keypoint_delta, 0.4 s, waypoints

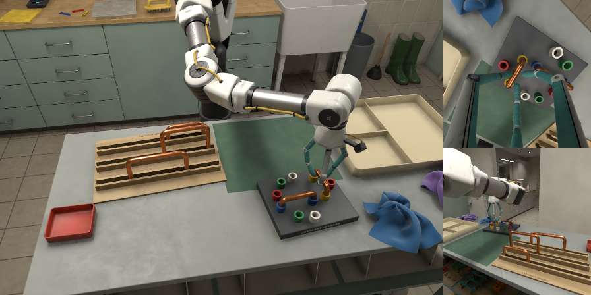R 297 735 655, 4 100 0, -96 4 -27, 28, tips 0 -20 199, 18 10 200, -18 10 200. Base. Camera 814, 1 69 73, 100 -1 0

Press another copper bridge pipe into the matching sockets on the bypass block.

R512484501476502496502498504t500506500i493496500m506496500 B500500500
